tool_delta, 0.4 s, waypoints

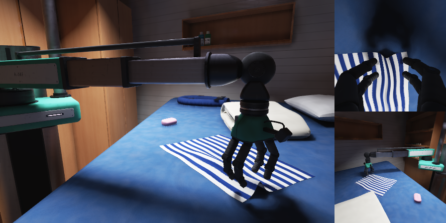R 192 253 443, 0 100 0, -92 0 -39, 57, tips 18 -37 147, 18 36 147, -18 37 147, -18 -36 146. Camera 298, -1 21 98, 100 2 0

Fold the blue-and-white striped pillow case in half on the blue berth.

R501502499500496478489t500504499i500494499m500494499r500505500
